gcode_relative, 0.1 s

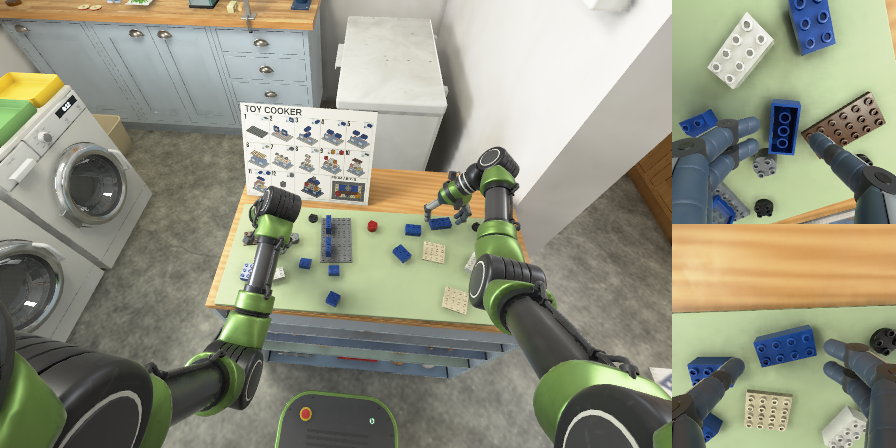R 679 -274 59, 0 0 -100, 7 -100 0, 74, tips 0 -46 146, 12 45 147, -12 45 147. L 543 227 67, 0 0 -100, 50 87 0, 46, tips 0 32 146, 12 -31 146, -12 -31 147. Base. Camera 106 6 829, 56 5 -83, 9 -100 0

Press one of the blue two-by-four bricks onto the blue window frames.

T1 G91 G1 X1.1 Y-0.5 Z-0.8 A0.0 B0.0 C1.6 S74.9
